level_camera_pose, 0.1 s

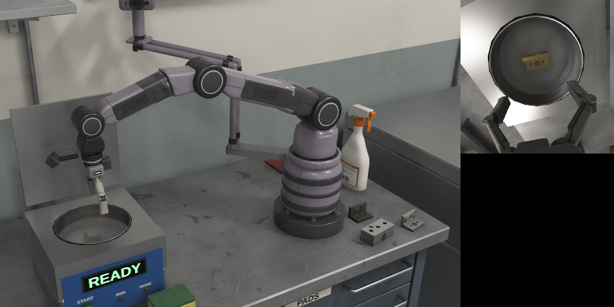R -290 697 1189, 3 100 1, -45 0 89, 86. Camera 919, 1 43 90, 100 -1 0
R428674547503600501455500589086

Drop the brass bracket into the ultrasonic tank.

R433665549504600502455500589090
